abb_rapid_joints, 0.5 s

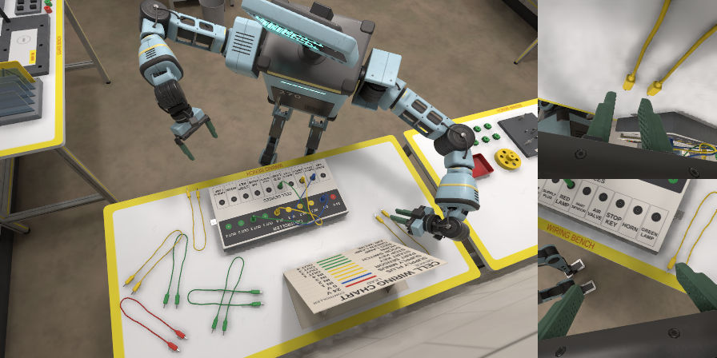R joints -10 117 42 114 126 -59 -37, 473 -271 214, 15 45 -88, 95 -31 0, 110. L joints 105 72 -93 67 -52 100 -125, 418 488 51, -33 -61 -72, 88 -47 0, 28. Torso joints 384. Base. Camera 959 69 1056, -46 -9 -88, -30 95 7
T_ROB_R: MoveAbsJ [-10.5,116.8,42.3,114.0,125.6,-58.6,-37.3], vmax, fine, tool0;
T_ROB_R: g_MoveTo 110.0;
T_ROB_L: MoveAbsJ [105.4,72.3,-93.0,67.4,-51.5,99.6,-125.2], vmax, fine, tool0;
T_ROB_L: g_MoveTo 27.8;
Set_torso [384.1];
Set_base [0.0,0.0,0.0];

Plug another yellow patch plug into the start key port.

T_ROB_R: MoveAbsJ [-10.8,116.8,42.2,114.0,125.5,-58.4,-37.4], vmax, fine, tool0;
T_ROB_L: MoveAbsJ [102.9,72.9,-94.0,70.3,-50.7,95.0,-124.8], vmax, fine, tool0;
Set_torso [385.8];
Set_base [0.0,-0.2,0.0];
